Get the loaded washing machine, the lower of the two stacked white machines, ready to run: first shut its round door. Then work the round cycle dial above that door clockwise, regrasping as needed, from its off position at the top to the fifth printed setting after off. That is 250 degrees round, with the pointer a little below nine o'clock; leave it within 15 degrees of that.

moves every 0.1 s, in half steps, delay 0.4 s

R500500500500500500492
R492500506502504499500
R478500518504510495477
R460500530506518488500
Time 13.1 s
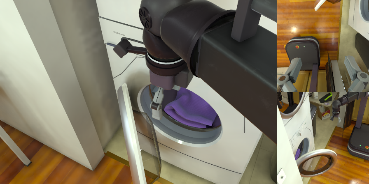C546 R506590333501600500551500586070e517541311

R447498539510524483476
R440496544512528482500
R439494545514530481475
R439492542514530481500
R440492539513528484481
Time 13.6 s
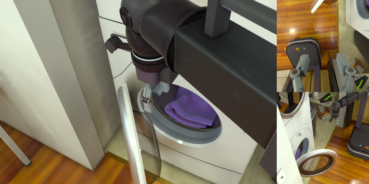C546 R499590338507600503559493580046e511541313

R441490538513528484500
R442488535512530482488
R439488532512530482500
R438486530512528482500
R440484529512528482500
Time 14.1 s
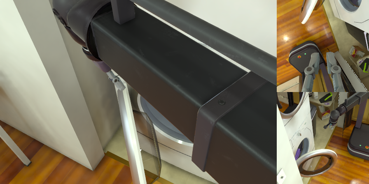C546 R483588350526596511576473560008e487541322

R440484526512530482500
R444484521513528484500
R451486517510522486500
R465488512508516490500
R475492510504512492500
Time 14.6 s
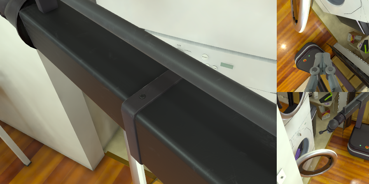C546 R466584358545588512582453533000e463541331

R485496503502506496500
R494498502
hold
hold
hold
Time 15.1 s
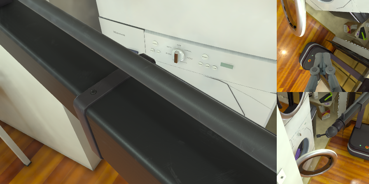C546 R456581362556582510581443515000e446541338

R500502500
R500506500
R500512500e500514500
R500520500e500522500
R500528500e500528500
R500534500e500536500
R500540500e500538500
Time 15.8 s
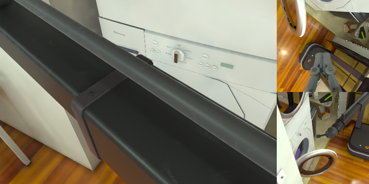C546 R455582362556582510581443515000e445542338

R500546500e502542499
R500552500e503544501
R500554500e504544499
R500556500e503544501
R500554500e503544501
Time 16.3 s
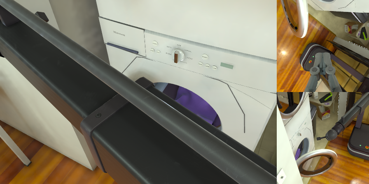C546 R455590362556582510581443515000e445550338

R500552500e500544500
R499554498e500544500
R499552498e500544500
R500552500e500544500
R500552500e500544500
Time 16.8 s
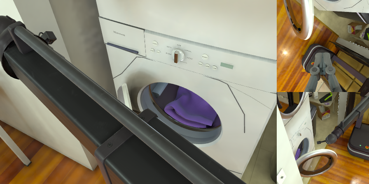C546 R456603362555583510582444515000e446562338

R500552500e500544500
R500552500e500544500
R500554500e501544502
R500554500e501544502
R500550500e500544500
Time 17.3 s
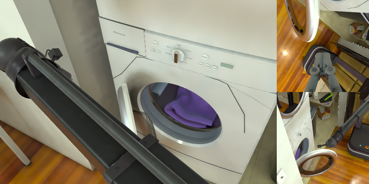C546 R455615362555583510582444515000e446575338

R500552500e500544500
R500552500e500544500
R500554500e501544502
R500554500e500544500
R500554500e500544500
